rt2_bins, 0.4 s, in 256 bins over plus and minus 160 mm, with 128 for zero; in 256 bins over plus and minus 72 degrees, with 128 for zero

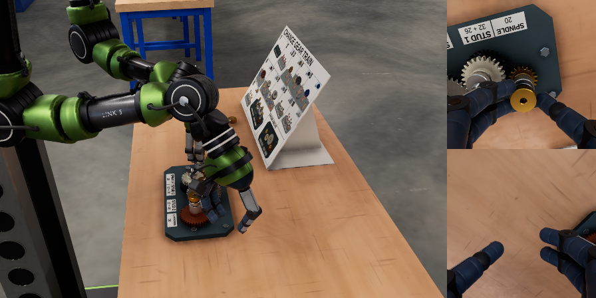R 391 -341 160, 0 0 -100, -72 69 0, 38, tips 0 -28 145, 12 27 146, -12 27 147. L 351 0 84, 0 0 -100, 30 95 0, 21, tips 0 23 145, 12 -15 147, -12 -15 147. Base. Camera 328 -951 698, 8 84 -53, 99 -10 -2

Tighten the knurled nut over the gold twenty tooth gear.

0 128 128 128 128 128 128 178 128 128 128 128 128 128 128 128 128 128 129 128 128 128 91 246 128 123 127 128 132 127 128 133 126 128 128 128
